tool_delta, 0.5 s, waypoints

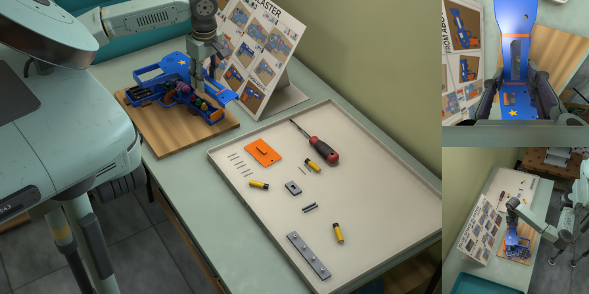R -65 875 1136, -3 100 2, -74 0 -68, 41. Base. Camera 1004, -2 71 71, 100 3 0

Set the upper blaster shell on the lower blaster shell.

R455511542500504501488
